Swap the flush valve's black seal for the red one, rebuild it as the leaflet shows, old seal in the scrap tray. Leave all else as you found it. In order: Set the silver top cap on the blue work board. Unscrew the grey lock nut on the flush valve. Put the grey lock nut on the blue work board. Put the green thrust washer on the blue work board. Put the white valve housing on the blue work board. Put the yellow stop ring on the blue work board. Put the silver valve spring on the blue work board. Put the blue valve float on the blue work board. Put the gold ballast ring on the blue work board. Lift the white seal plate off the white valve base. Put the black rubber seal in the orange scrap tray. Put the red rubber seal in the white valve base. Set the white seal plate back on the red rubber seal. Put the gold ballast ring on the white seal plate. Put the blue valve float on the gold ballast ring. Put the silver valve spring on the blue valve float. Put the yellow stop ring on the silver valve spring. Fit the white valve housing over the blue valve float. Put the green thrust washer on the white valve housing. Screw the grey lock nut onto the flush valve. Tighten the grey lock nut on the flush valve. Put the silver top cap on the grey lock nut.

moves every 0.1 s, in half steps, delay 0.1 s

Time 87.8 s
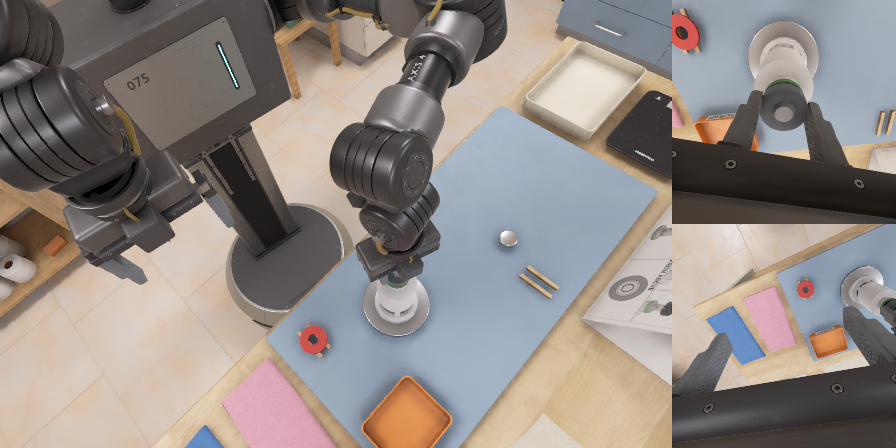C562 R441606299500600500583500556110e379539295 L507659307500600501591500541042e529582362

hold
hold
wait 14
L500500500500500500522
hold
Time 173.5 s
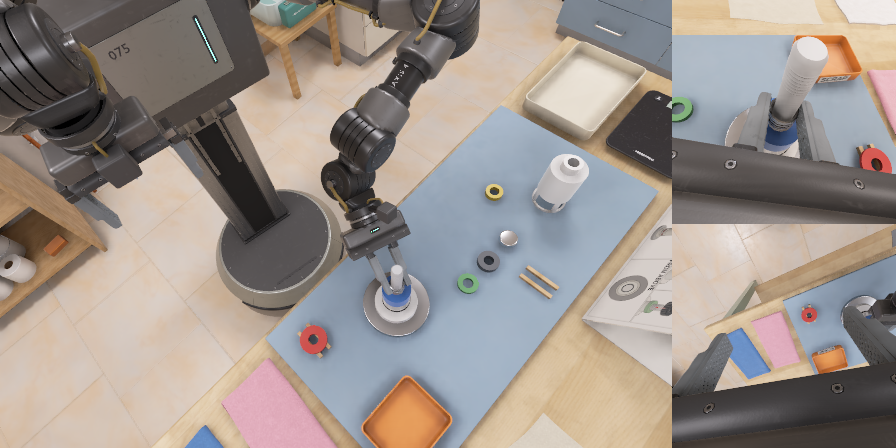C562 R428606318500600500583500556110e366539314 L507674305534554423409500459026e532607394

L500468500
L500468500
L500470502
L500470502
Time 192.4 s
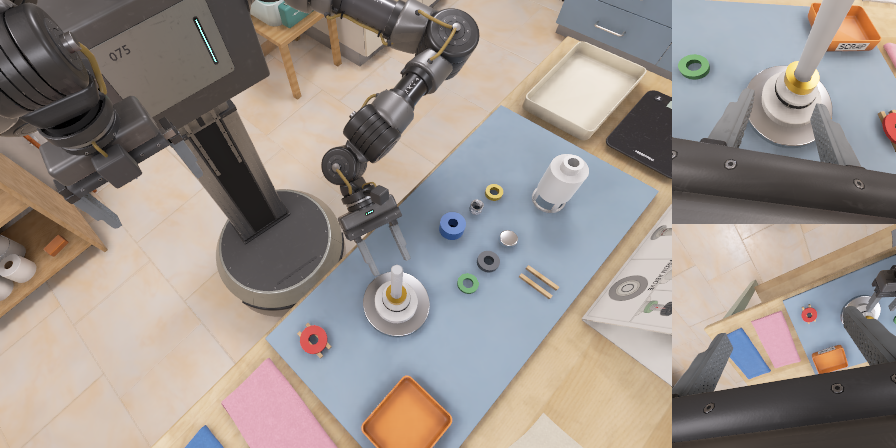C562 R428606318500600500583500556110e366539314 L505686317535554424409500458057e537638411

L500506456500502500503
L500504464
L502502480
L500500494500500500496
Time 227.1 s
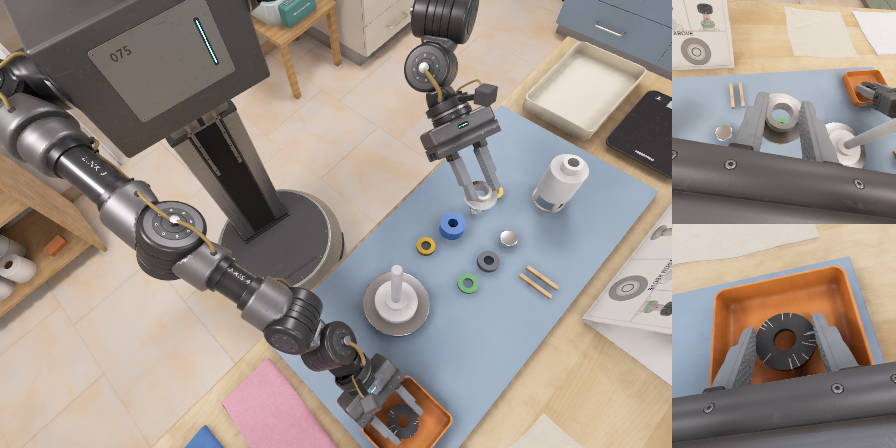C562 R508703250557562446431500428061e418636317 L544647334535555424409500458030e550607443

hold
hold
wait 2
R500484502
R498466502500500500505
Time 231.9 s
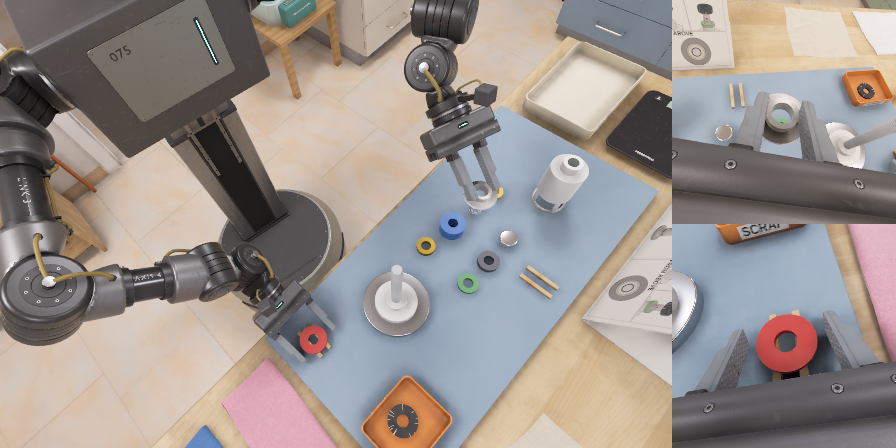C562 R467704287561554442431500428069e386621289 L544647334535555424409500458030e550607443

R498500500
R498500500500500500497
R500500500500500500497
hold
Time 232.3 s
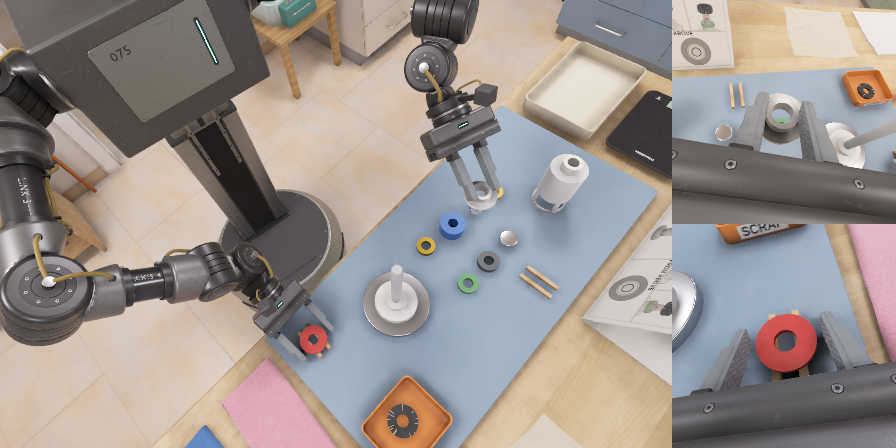C562 R466704287561554442431500428066e386621289 L544647334535555424409500459030e550607443

R500500500500500500497
hold
R500498502500500500497
hold
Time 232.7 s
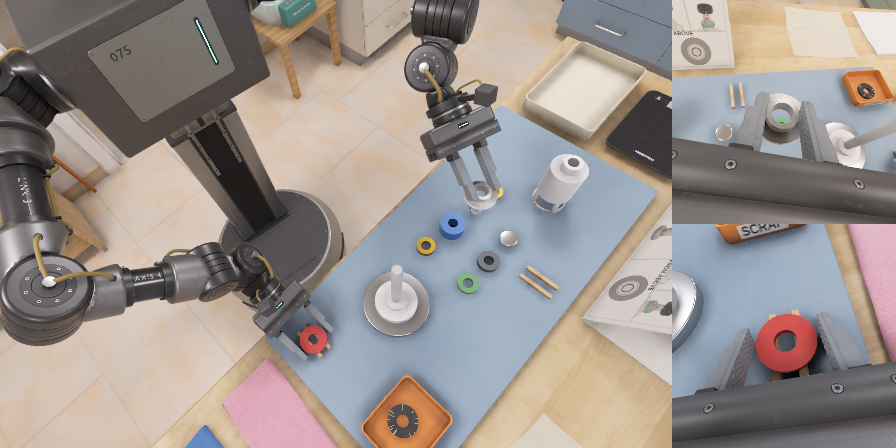C562 R467704287561555442431500428060e386621289 L544647334535555424409500459030e550607443

R500500500500500500497
hold
R500500500500500500497
hold
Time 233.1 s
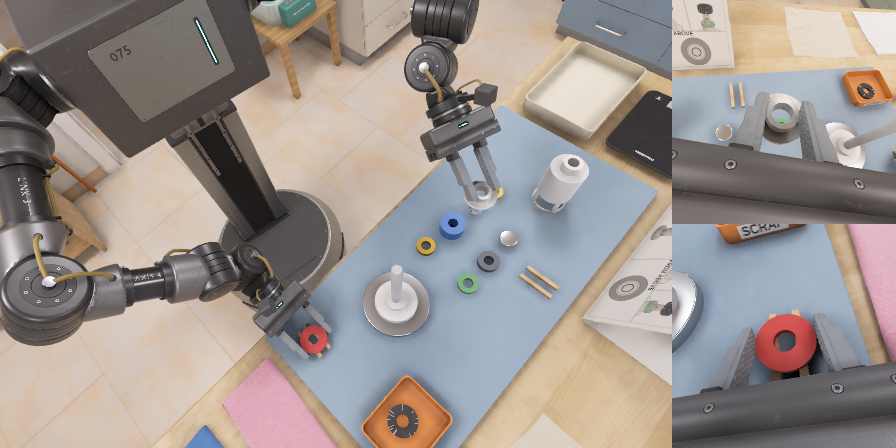C562 R467704287561555442431500428056e386621289 L544647334535555424409500459030e550607443

R500498500500500500497
hold
R500500500
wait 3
R498488500500500500495
R498478502
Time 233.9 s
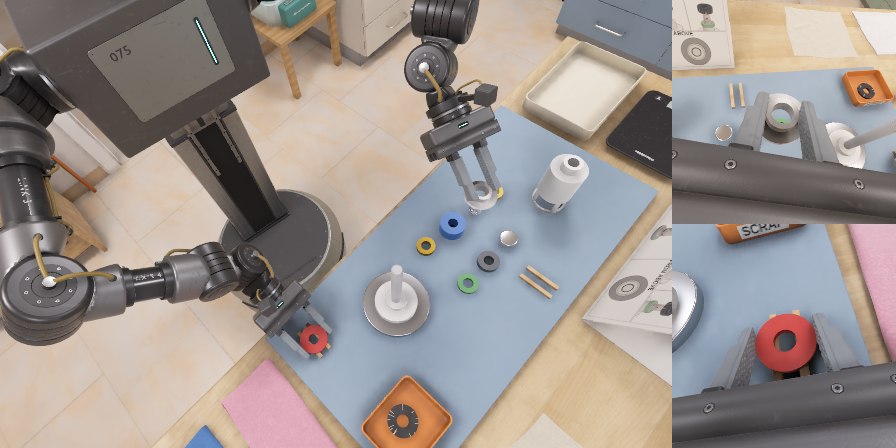C562 R467704288561555442431500428055e386621289 L544647334535555424409500459030e550607443

R498470502
R500470502
R506458502
R514442506500498500504
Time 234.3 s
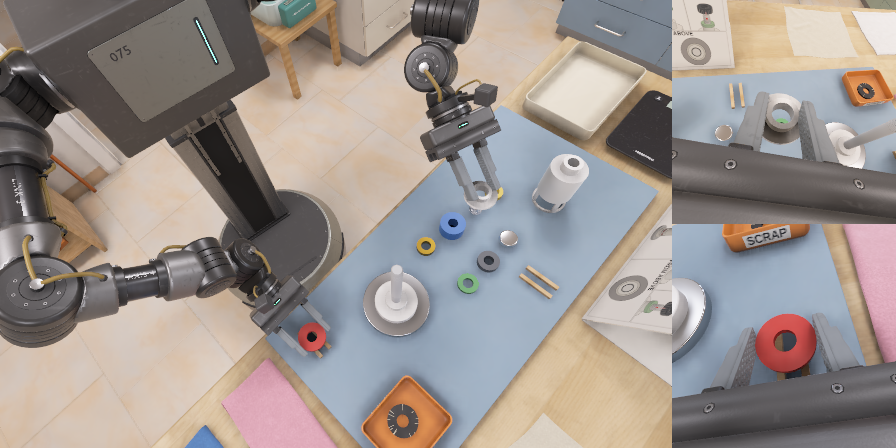C562 R467699288561555442431500428055e384619288 L544647334535555424409500459030e550607443

R522422514500496500500
R524408516500496500500e508464500
R524400518500496500500e516454504
R522400516498496500500e522446508
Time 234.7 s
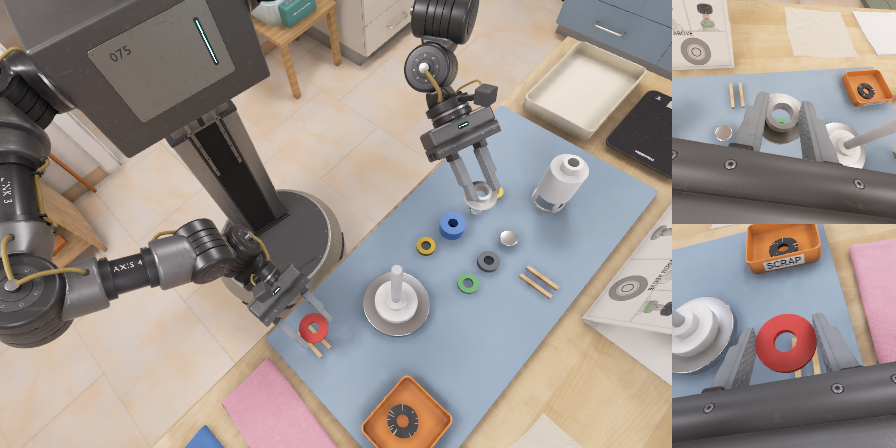C562 R470683290562555444433500426055e384612288 L544647334535555424409500459030e550606443

R526404516498496500500e526442510
R530410514500496500500e526440514
R540418516500494500500e528444516
R550428522500492500500e530452520
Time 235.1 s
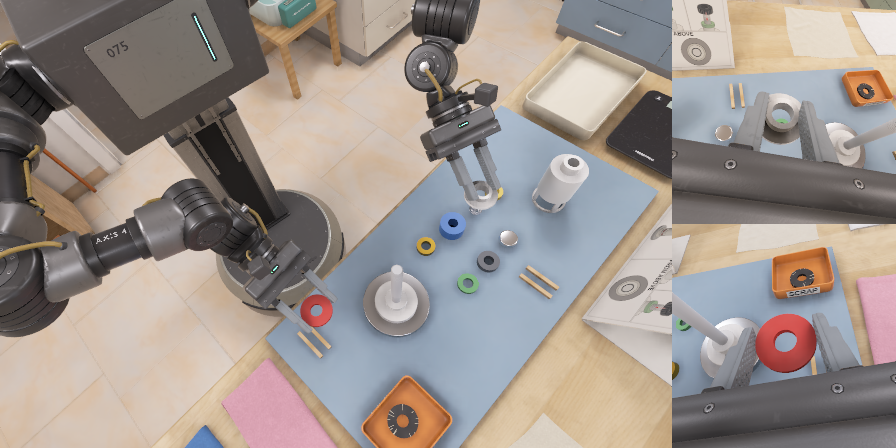C562 R476665294564554446435500424055e389601290 L544647334535555424409500458030e550606443

R562438523500490500500
R568454525500488500500
R576466525500488500500
R580472525500488500500
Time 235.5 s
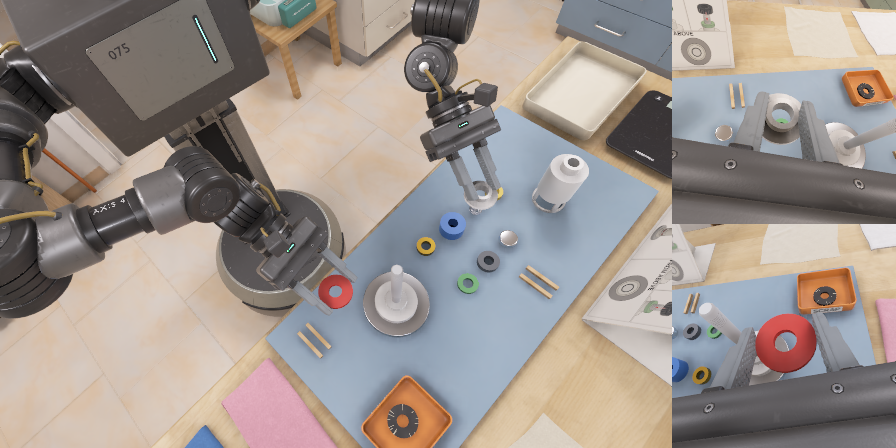C562 R488654298567555450441500420055e396596294 L544647334535555424409500458030e550606443

R580476527500488500500
R574478529500488498500
R560486525500490498500
R544496516
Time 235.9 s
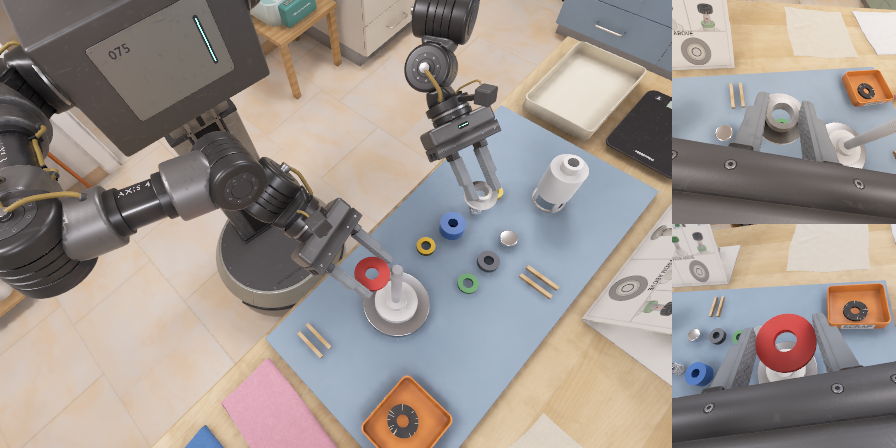C562 R503649303571555455447500415055e403595300 L544647334535555424409500458030e550606443

R530510510500496500500
R520520506
R514524504
R512522502
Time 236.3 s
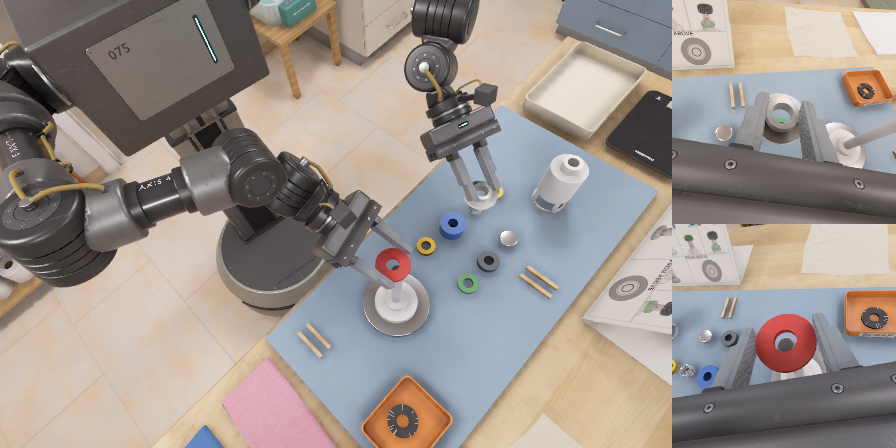C562 R509652305572555457449500414055e407598302 L544647334535555424409500458030e550606443

R506514502
hold
hold
hold
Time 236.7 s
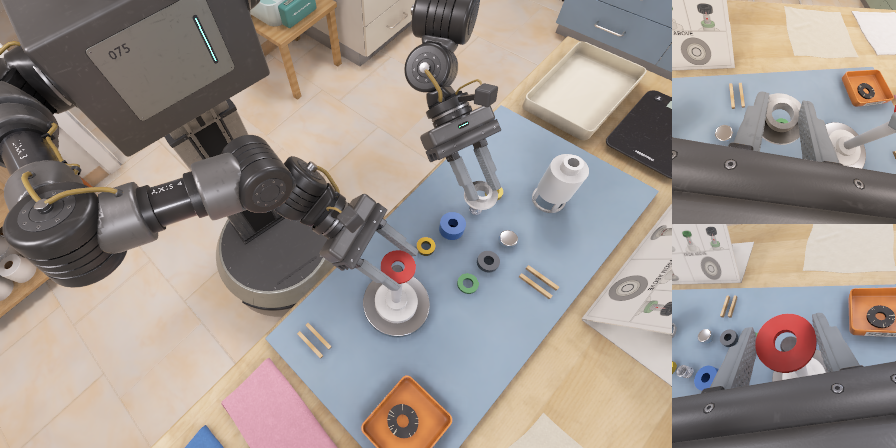C562 R510654306572555457449500414055e407599302 L544647334535555424409500459030e550606443

hold
R500500498
R498502496
R496504496
R496506498500500498500
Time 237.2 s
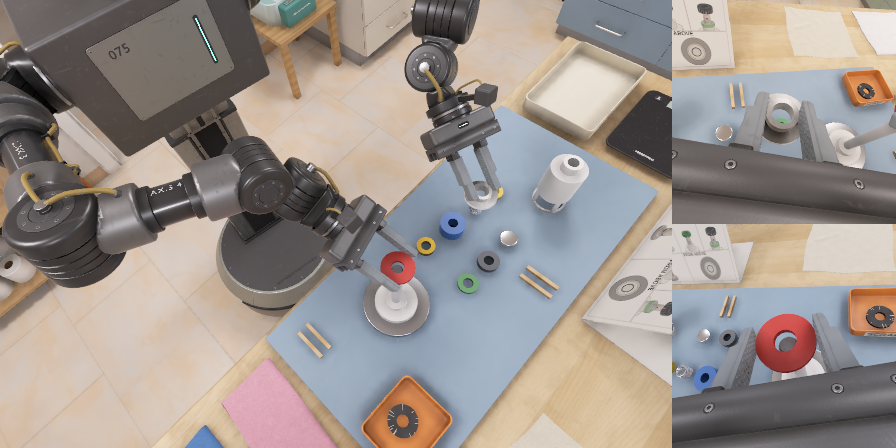C562 R510654305572555457449500414055e407599302 L544647334535555424409500459030e550606443

R498506498
R498508500
R500508500
R500510500
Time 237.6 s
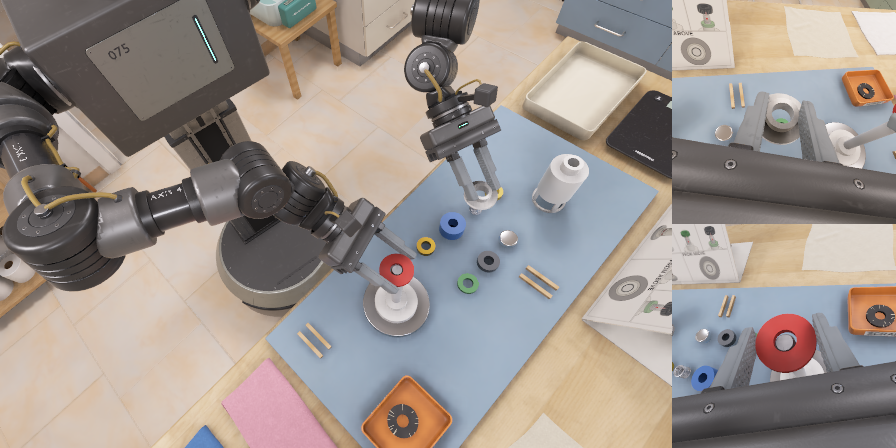C562 R509656305573554457449500414055e407600301 L544647334535555424409500458030e550606443

R500512500
R498512500
R498510502
R498510500
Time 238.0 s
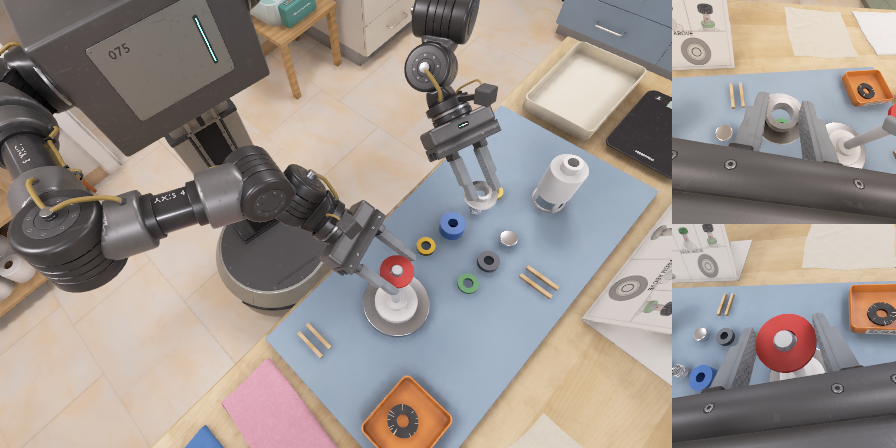C562 R509658305573554457449500414055e407602301 L544647334535555424409500458030e550606443

R500510500
R500510500
R500508500
R500508500e504496504
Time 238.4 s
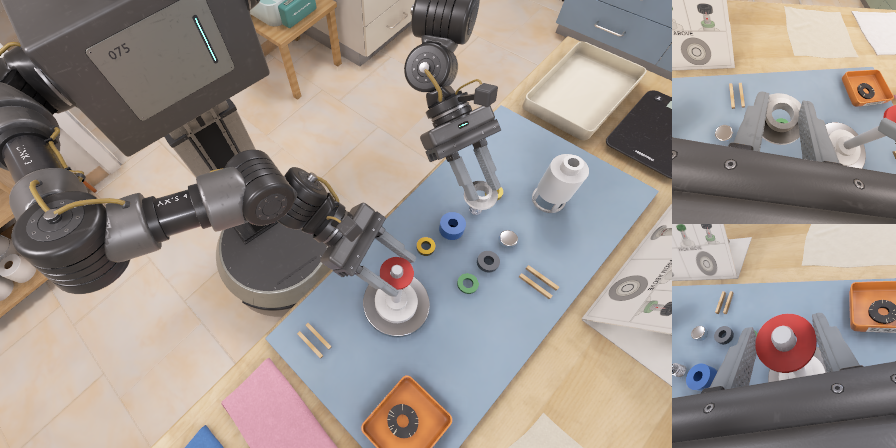C562 R509660305572554457449500414055e407603301 L544647334535555424409500459030e550606443

R500506500e504494504
Re502498502
hold
hold
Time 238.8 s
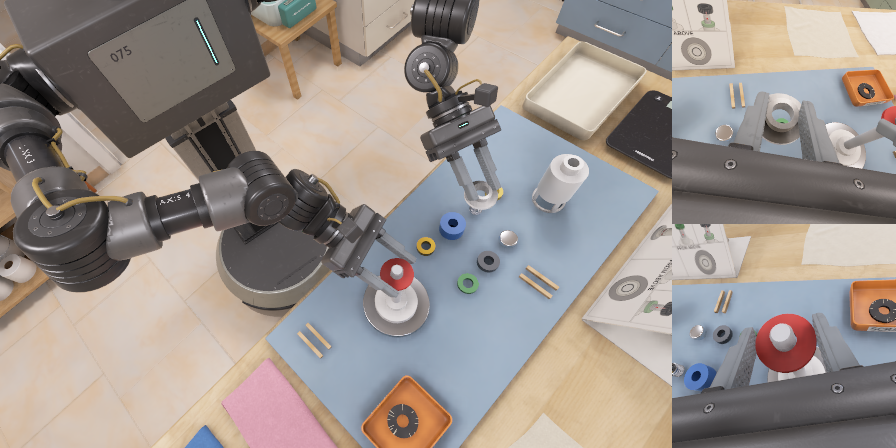C562 R509661305572554457449500414055e407603302 L544647334535555424409500458030e550607443

hold
R500512500
R500522500
R500530500
R502528500
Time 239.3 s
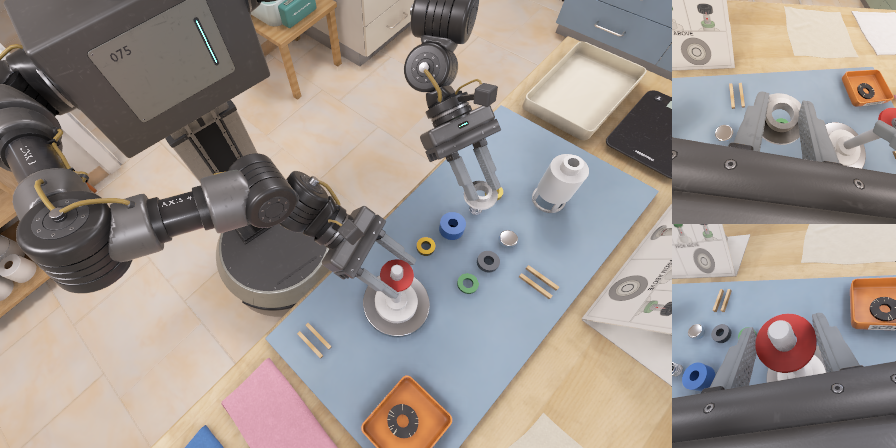C562 R509664305572554457449500414055e407605302 L544647334535555424409500458030e550607443

R500530500
R500532500
R500532500
R500530500
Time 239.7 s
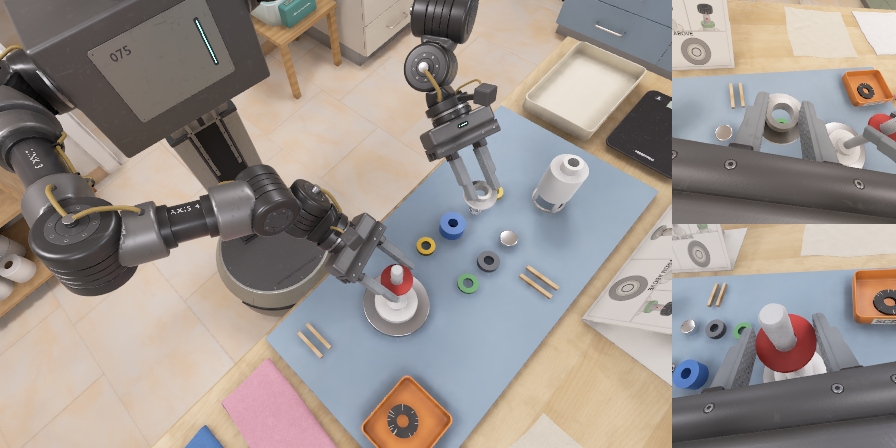C562 R510670305572554457449500414055e408609302 L544647334535555424409500458030e550607443

R500532500
R500532500
R500530500
R500532498
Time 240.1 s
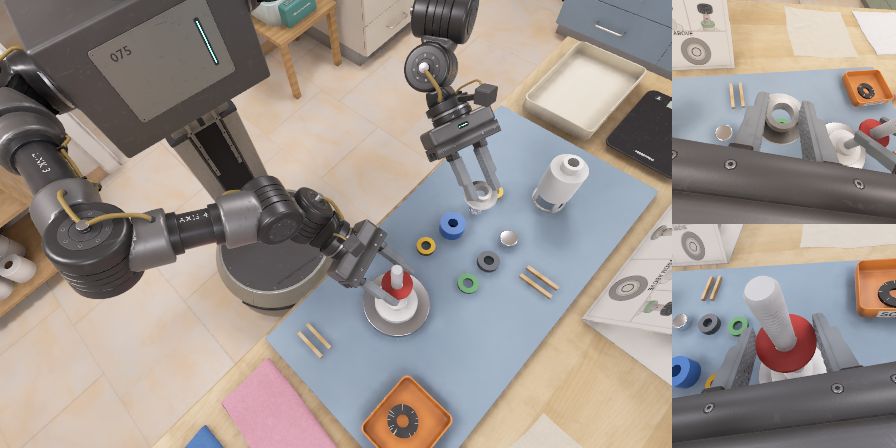C562 R510676305572554457449500414055e408612302 L544647334535555424409500459030e550607443

R500532500
R500532500
R498530500
R498530500
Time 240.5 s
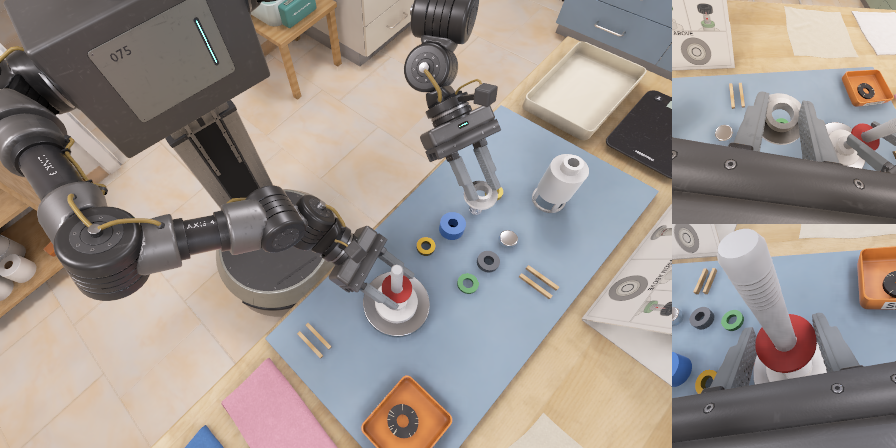C562 R510682305572554457449500414055e409616303 L544647334535555424409500459030e550607443

R498530500
R498528502
R500530502
R500530500
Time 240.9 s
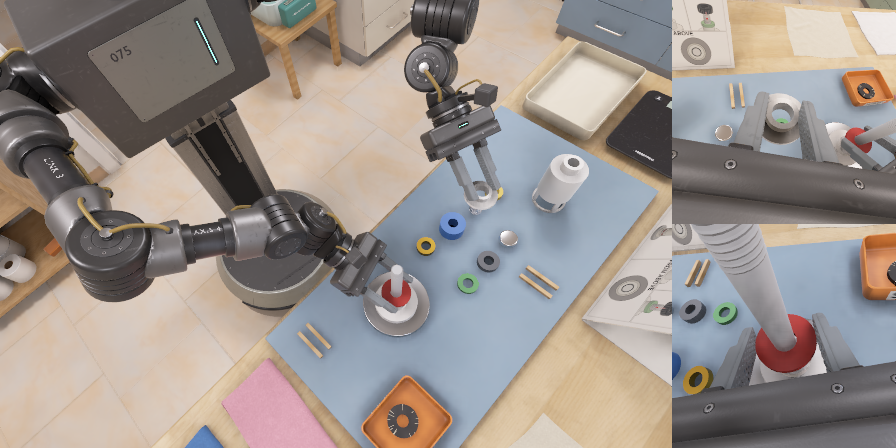C562 R509687305572554457449500414055e409620303 L544647334535555424409500458030e550607443

R500530498
R502524500
R502516500
R500508500
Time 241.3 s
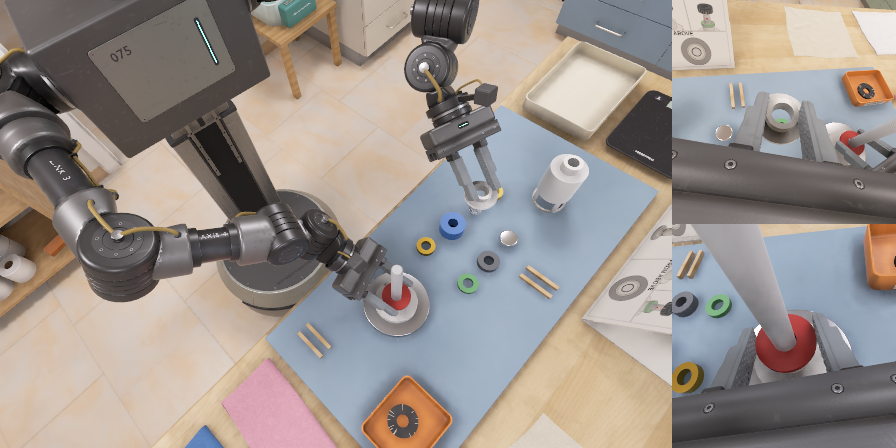C562 R510693305573554457449500414055e410623304 L544647334535555424409500459030e550607443

hold
hold
hold
R500500500
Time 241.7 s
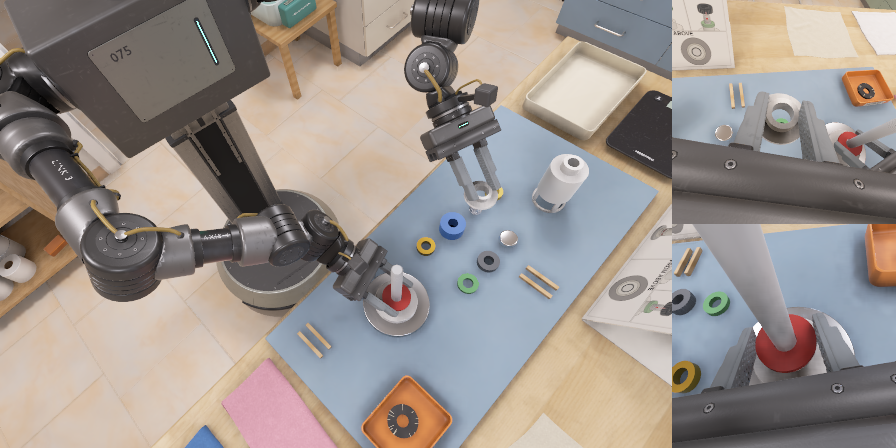C562 R510694305572554457449500414055e410623304 L544647334535555424409500459030e550607443

R500502500
R500504500
R500504500
R500504500
R500504500
